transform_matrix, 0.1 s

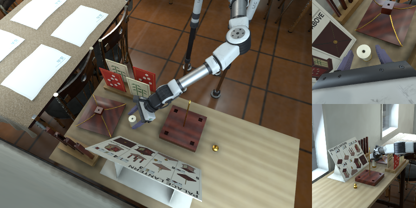R 900 -365 71, 36 -63 -69, -87 -50 0, 66. Base. Camera 1250 -152 929, -47 -12 -88, -21 98 -3
matrix: 0.349 -0.867 0.356 0.900 -0.599 -0.499 -0.626 -0.365 0.720 0.005 -0.694 0.071; gripper: 0.066
base: 0.000 0.000 0.000

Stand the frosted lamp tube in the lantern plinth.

matrix: 0.349 -0.865 0.360 0.902 -0.599 -0.501 -0.625 -0.367 0.721 0.003 -0.693 0.067
